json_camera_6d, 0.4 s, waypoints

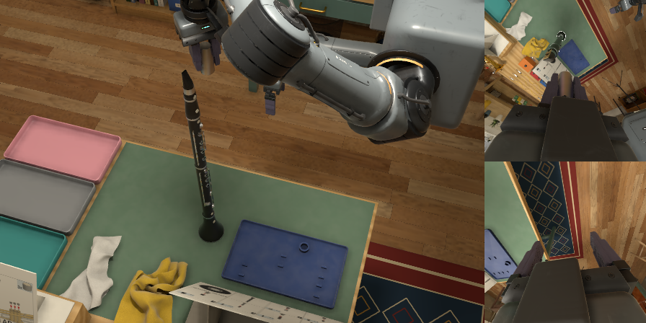R 102 -193 1839, 3 58 81, 31 -78 55, 94. L -74 -208 1223, 4 58 81, 93 -33 19, 29. Base. Camera 1592, -4 -58 -81
{"right": {"position": [0.102, -0.193, 1.839], "rotation": [-0.950, -0.234, 0.208, 0.311, -0.778, 0.546], "gripper": 0.094}, "left": {"position": [-0.074, -0.208, 1.223], "rotation": [-0.372, -0.747, 0.550, 0.927, -0.325, 0.186], "gripper": 0.029}, "base": [0.000, 0.000, 0.000]}

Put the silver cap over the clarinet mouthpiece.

{"right": {"position": [0.102, -0.193, 1.839], "rotation": [-0.950, -0.234, 0.208, 0.311, -0.778, 0.546], "gripper": 0.094}, "left": {"position": [-0.119, -0.207, 1.230], "rotation": [-0.373, -0.747, 0.551, 0.927, -0.323, 0.190], "gripper": 0.000}, "base": [0.000, 0.000, 0.000]}
